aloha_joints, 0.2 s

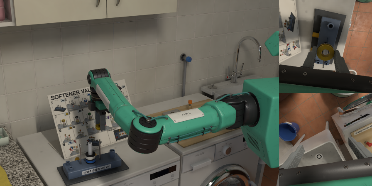R joints 82 66 -62 122 98 -109 56, 460 -332 216, 0 0 -100, 0 100 0, 110. L joints 85 113 -73 101 -85 102 -88, 286 717 204, 1 -1 -100, -97 -23 -1, 41. Torso joints 605. Base. Camera -1030 911 869, 90 -25 -37, -26 -97 2
[1.488, 1.972, -1.269, 1.755, -1.485, 1.778, -1.536, 0.37, 1.435, 1.160, -1.085, 2.121, 1.718, -1.906, 0.973, 1.00, 0.605, 0.000, 0.000, 0.000]

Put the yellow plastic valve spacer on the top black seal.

[1.468, 1.992, -1.282, 1.659, -1.500, 1.749, -1.659, 0.26, 1.435, 1.160, -1.085, 2.120, 1.718, -1.906, 0.972, 1.00, 0.605, 0.000, 0.000, 0.000]
